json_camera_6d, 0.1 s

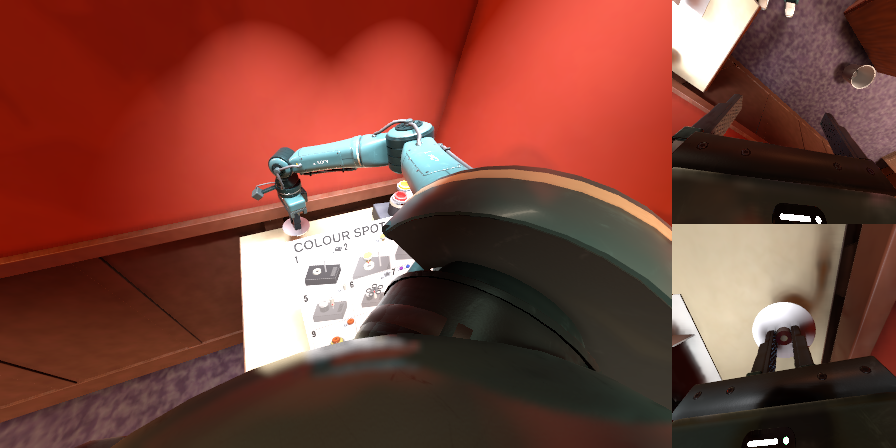R -127 -3 705, 1 72 70, -50 -60 63, 21. L -417 31 103, 0 72 70, -64 53 -55, 110. Base. Head -50 44. Camera 583, 0 -72 -70
{"right": {"position": [-0.127, -0.003, 0.705], "rotation": [-0.868, 0.355, -0.348, -0.497, -0.601, 0.626], "gripper": 0.021}, "left": {"position": [-0.417, 0.031, 0.103], "rotation": [0.766, 0.448, -0.461, -0.643, 0.534, -0.549], "gripper": 0.110}, "base": [0.000, 0.000, 0.000], "head": [-0.872, 0.772]}

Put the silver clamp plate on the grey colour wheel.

{"right": {"position": [-0.078, -0.025, 0.701], "rotation": [-0.868, 0.355, -0.348, -0.497, -0.598, 0.629], "gripper": 0.000}, "left": {"position": [-0.416, 0.030, 0.103], "rotation": [0.766, 0.449, -0.461, -0.643, 0.534, -0.549], "gripper": 0.110}, "base": [0.000, 0.000, 0.000], "head": [-0.872, 0.771]}
